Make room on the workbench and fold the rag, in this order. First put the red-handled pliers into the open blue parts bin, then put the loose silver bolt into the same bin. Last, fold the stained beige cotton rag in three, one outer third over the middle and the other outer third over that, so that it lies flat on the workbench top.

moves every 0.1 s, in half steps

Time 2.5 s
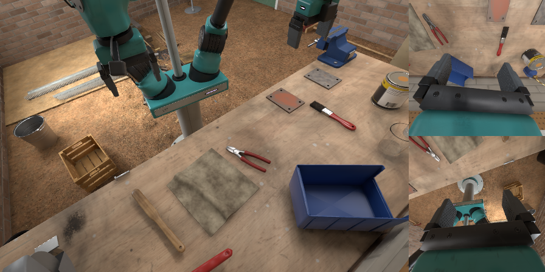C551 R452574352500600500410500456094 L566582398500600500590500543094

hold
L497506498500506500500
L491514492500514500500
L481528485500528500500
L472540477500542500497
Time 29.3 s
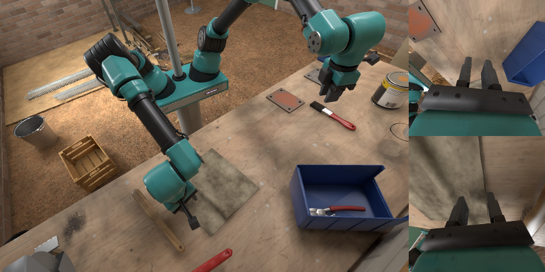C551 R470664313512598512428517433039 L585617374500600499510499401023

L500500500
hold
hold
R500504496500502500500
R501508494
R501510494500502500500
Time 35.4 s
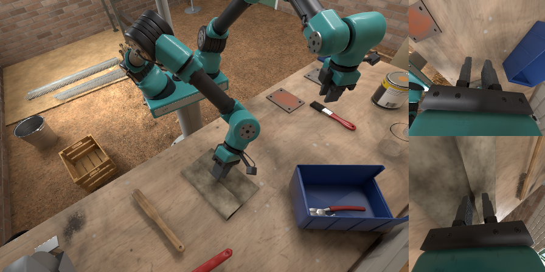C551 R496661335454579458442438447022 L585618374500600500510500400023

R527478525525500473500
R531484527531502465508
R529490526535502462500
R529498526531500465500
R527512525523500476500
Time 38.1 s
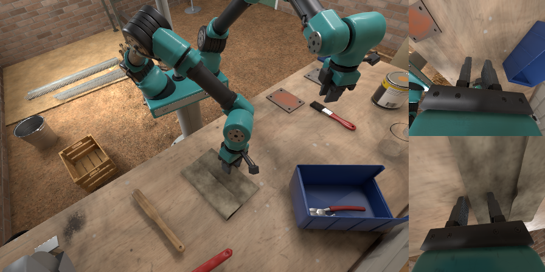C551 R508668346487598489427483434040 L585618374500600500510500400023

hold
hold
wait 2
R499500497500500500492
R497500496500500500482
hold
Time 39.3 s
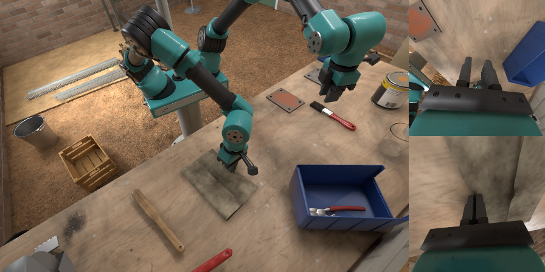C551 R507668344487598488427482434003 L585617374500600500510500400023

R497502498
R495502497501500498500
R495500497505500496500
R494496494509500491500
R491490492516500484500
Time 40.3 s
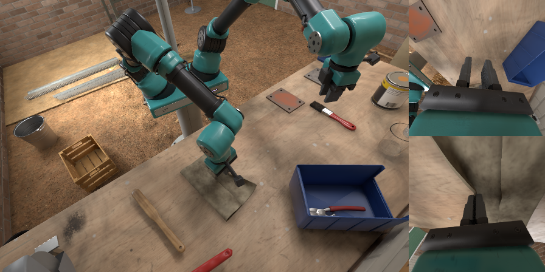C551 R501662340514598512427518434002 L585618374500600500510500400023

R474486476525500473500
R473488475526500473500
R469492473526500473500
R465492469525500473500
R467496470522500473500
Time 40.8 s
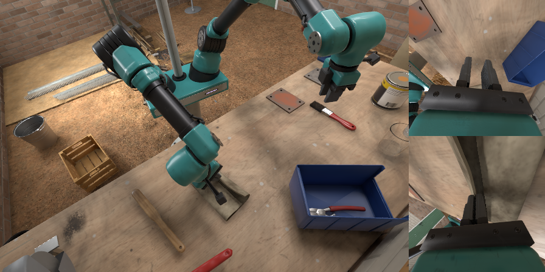C551 R494659333537586534436550442002 L585618374500600500510500400023

R469500473520500477500
R474504476515500485500
R474508476509500491500
R473514475
R471518474
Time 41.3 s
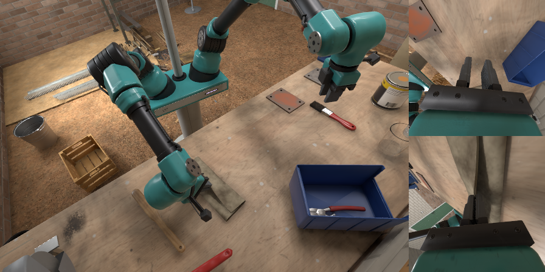C551 R486661326548577543443564449002 L585617374500600500510500400023

R473516478
R479514484
R491508491
hold
R500500500
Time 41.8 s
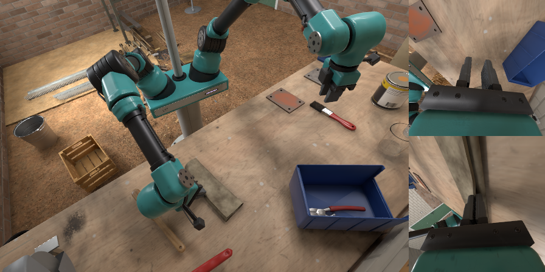C551 R482663322547577543443564449002 L585617374500600500510500400023

hold
R500500500501500498516
hold
hold
hold
R498498499
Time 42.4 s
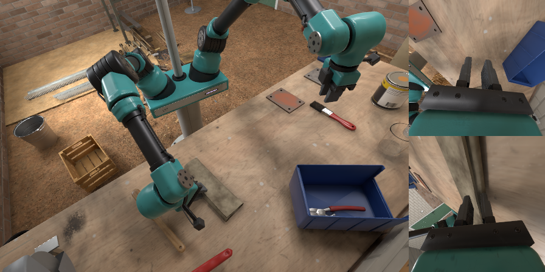C551 R482663322548576543443565449018 L585618374500600500510500400023

R494488494
R488474489499500502508
R485456487494500506500
R485442487488500514522
R488428498480500523500
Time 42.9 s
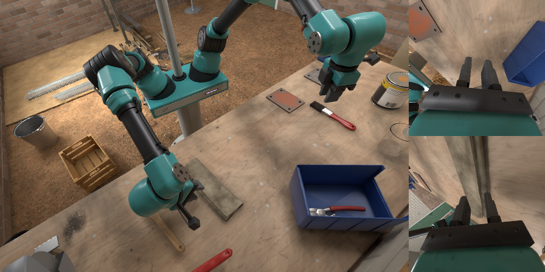C551 R479655319544580540440559446035 L585618374500600500510500400023

R490420513473500531528
R485424535470500533500
R477434554468500533526
R473446561471500532500
R474450563473500531518
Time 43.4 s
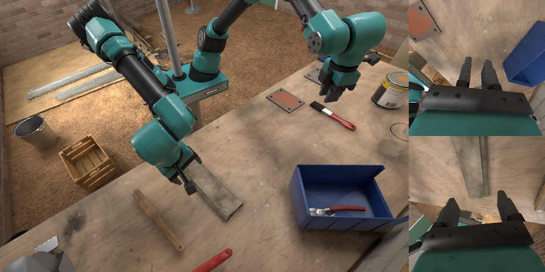C551 R473636330518597515428524435079 L585617374500600500510500400023

R479460555479500525500
R483466543482498520506
R488478530487498515500
R491484520492500509500
R496492511
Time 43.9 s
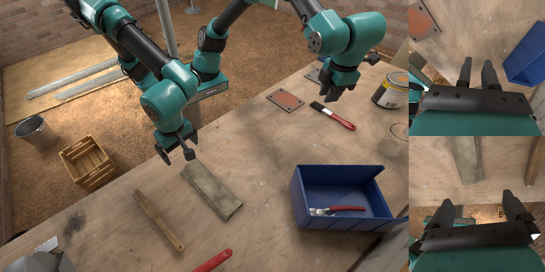C551 R469628340501600501426501433094 L585618374500600500510500400023

R498498503499500502500
hold
hold
L500500500500500500540
L500500500500500500540
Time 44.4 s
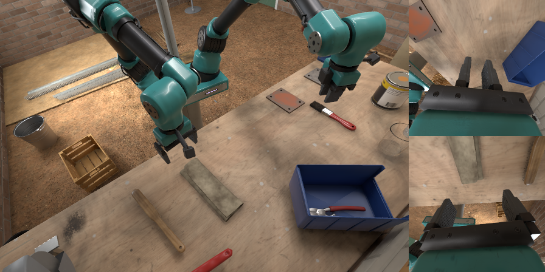C551 R468628340500600500426500433094 L585618374500600500510500400029

L500500500500500500540
L500500500500500500540
L500500500500500500540
L500500500500500500540
L500500500500500500533
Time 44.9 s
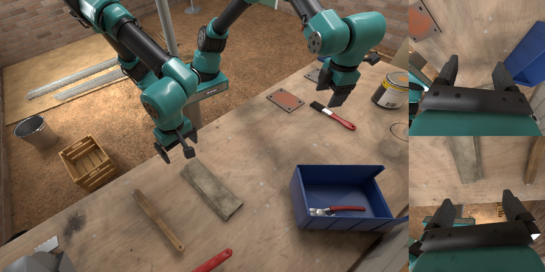C551 R468628340500600500426500433094 L585618374500600500510500400074

hold
hold
hold
hold
hold
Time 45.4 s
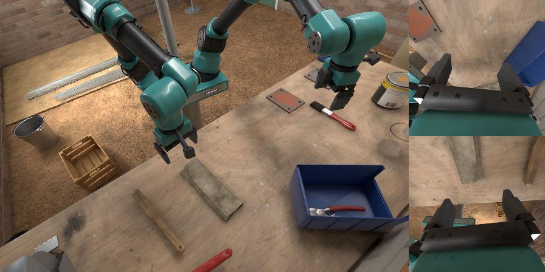C551 R469628340500600500426500433094 L585618374500600500510500400094

hold
hold
hold
hold
hold
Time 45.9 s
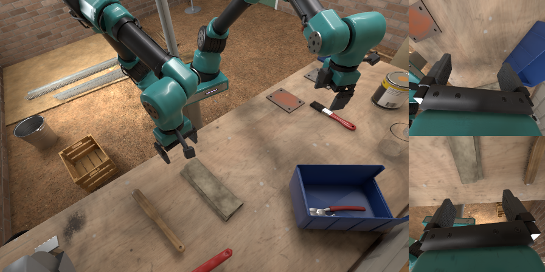C551 R469628340500600500426500433094 L585618374500600500510500400094

done
